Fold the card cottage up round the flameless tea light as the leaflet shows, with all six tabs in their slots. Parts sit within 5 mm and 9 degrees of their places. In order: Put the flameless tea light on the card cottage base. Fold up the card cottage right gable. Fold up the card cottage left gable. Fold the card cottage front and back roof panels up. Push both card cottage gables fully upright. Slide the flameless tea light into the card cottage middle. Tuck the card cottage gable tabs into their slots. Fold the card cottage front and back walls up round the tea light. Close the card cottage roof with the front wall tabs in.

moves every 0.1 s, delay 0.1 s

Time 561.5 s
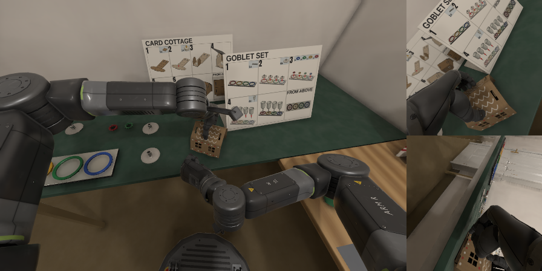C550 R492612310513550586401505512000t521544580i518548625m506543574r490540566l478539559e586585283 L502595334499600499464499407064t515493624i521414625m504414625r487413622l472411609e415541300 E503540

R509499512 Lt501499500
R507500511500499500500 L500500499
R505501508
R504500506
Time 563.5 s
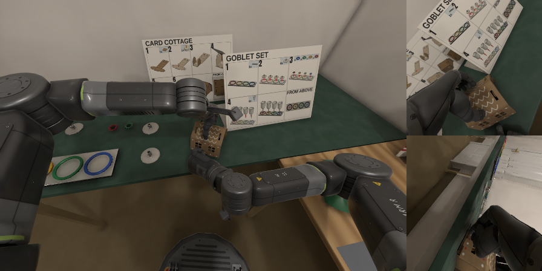C550 R496612316512550586401505511000t521544580i518548625m506543574r490540566l478539559e590583282 L502595334499600500464499407063t515493624i521414626m505414625r487413622l472411609e415541300 E503540

R503500507 Lt501497500i500499500m500501500r500505500l500503500
R502499508 Lt500493499i500501499m500502499l500504500
R502498507 Li500502500
R502498507 Li500503500m500503500r500502500l500502500
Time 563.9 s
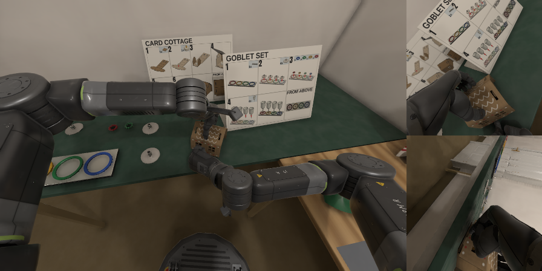C550 R497612319512550586401505511000t521544580i518548625m506543574r490540566l478539559e592582282 L502595334499600500464499407061t515490625i521414626m504414625r487417622l473415610e415541300 E503540

R502498507 Lt500494500i500504500m500504500r500503500l500503500
R502498506i499500500
R501498504 Lt500496500i500502500
R501498502e501495502 Lt500498500i500501500r500500499
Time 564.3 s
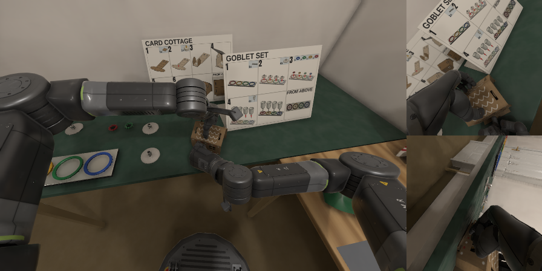C550 R498612322512550586401505511000t521544580i517548625m506543574r490540566l478539559e592581282 L502595334499600500464499407059t515489624i521415625m504415625r487419622l473418610e415541300 E503540

Lm500503500
Lt500499500i500501500
Li500501500
Lt499500500r500500501
L500500498501500500500t500497500i500503500m500505499
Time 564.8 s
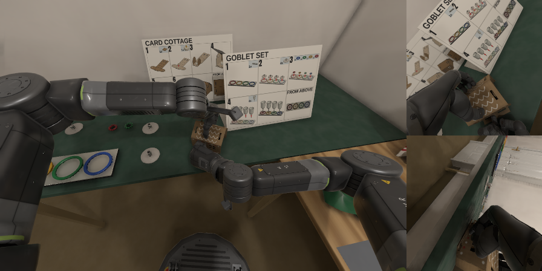C551 R498612322512550586401505511000t521544580i517548624m506543574r490540566l478539559e593580282 L502595334499600500464499407060t515489624i521414625m504414626r487418621l473418610e415541300 E503540

R500499500 L500501498502500499500t500496500i500504500
Ri499501500 L500502499503500499500t500495500r500501500
L500503499503500498500t500496500
L500504499504500498500t500497500i500502500m501503500
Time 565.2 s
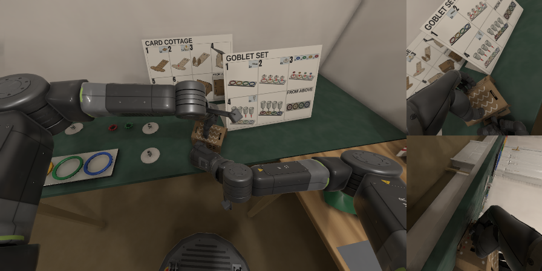C551 R498612322512550586401505511000t521544580i517547624m506543574r490540566l478539559e592580282 L503595334500600503464503407058t514489624i521416625m504416625r487419622l473418610e414542300 E503540

Ri499502501 L499505500504500498500t501498500i500501500
L499505500504500499500t501499500i500499500m500501500
L499505500503500499500e498501499
hold
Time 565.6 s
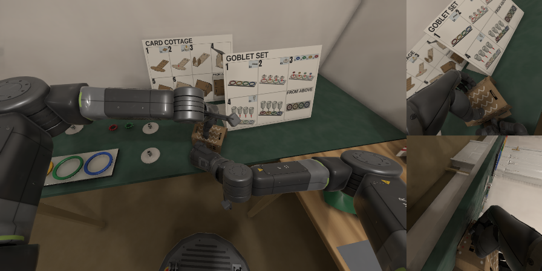C550 R498612323512550586401505512000t521544580i517548625m506543574r490540566l478539559e593580282 L503595335502600508464508407058t514489624i521416625m504417625r487419622l473418610e413543300 E503540

Lt501500500
hold
R500499500i500499500 Lt500501500i500499500
hold
hold
